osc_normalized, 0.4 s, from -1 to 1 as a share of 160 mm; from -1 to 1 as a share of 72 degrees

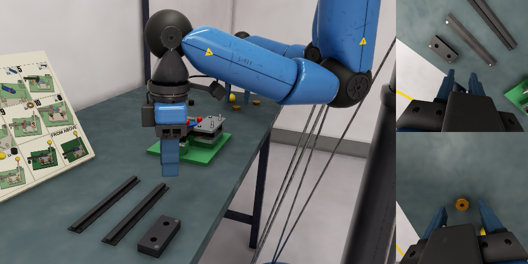R 391 -356 42, 0 0 -100, 100 5 0, 67. L 287 361 115, 0 0 -100, 57 -82 0, 32. Base. Camera 36 794 379, 38 -85 -37, -91 -42 3

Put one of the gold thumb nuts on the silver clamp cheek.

[-0.001, -0.010, -0.056, 0.000, 0.000, 0.000, 0.07, 0.000, 0.000, 0.000, 0.000, 0.000, 0.000, 0.31, 0.000, 0.000, 0.000]
